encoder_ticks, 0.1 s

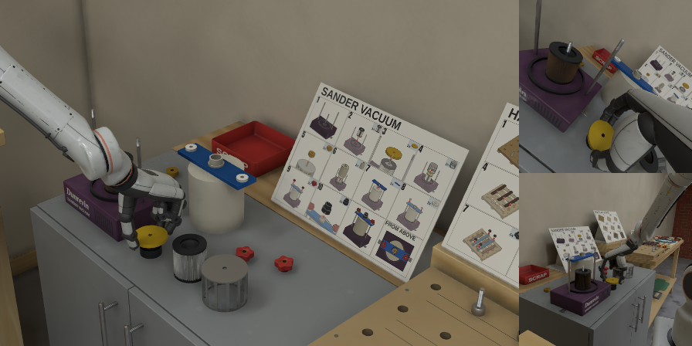R joints 58 9 125 45 41 -106, 414 -346 53, 0 1 -100, 99 -12 0, 64, tips 22 22 177, 34 107 178, 9 109 178, -14 61 79, -31 60 72. Torso joints 435. Base. Camera -686 -1413 1114, 70 50 -51, 59 -81 1
2709,2146,3470,2560,2510,847,64,22,22,177,34,107,178,9,109,178,-14,61,79,-31,60,72,435,0,0,2048

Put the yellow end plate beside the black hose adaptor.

2709,2148,3471,2565,2506,843,50,22,32,176,33,102,177,9,103,176,-14,62,79,-31,60,72,435,0,0,2048
